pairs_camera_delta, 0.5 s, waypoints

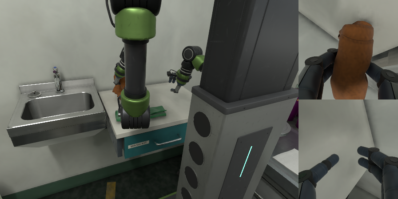R 132 -81 1034, -32 30 90, 1 -95 32, 34, tips 0 -26 146, 12 25 147, -12 25 147. L -149 -105 1019, -14 35 93, -68 64 -35, 12, tips 0 19 146, 12 -9 148, -12 -11 148. Base. Camera 1337, 4 -89 -46

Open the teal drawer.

R: position x=+0 y=+0 z=+0 rotation rx=-0.1 ry=-0.1 rz=+0.0 grip=+1 thumb thumb_x=+0 thumb_y=+0 thumb_z=+0 index index_x=+0 index_y=-1 index_z=+0 middle middle_x=+0 middle_y=+0 middle_z=+0 | L: position x=+10 y=+11 z=-24 rotation rx=+7.4 ry=-5.0 rz=-10.8 grip=-11 thumb thumb_x=+0 thumb_y=-14 thumb_z=-5 index index_x=+0 index_y=+11 index_z=-5 middle middle_x=+0 middle_y=+11 middle_z=-4 | base forward=+0 left=+0 turn_left=+0.0
